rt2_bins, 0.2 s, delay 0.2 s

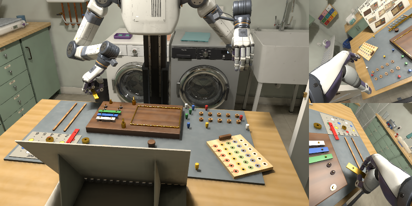R 342 -247 932, 0 0 -100, 57 -82 0, 6, tips 18 32 106, 19 61 108, 7 44 65, -10 43 57, -21 41 52. L 368 388 1112, 0 0 -100, -100 0 0, 96, tips 15 12 123, 21 -106 124, 4 -106 125, -13 -107 122, -28 -104 102. Base. Camera 1418 181 1490, -87 -11 -48, -12 99 -2

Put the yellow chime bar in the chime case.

0 136 138 129 128 128 155 249 128 128 128 128 128 128 128 128 128 128 128 128 128 128 128 128 128 128 128 128 128 0 128 128 128 128 128 128 128 128 128 128 128 128 128 128 128 128 128 128
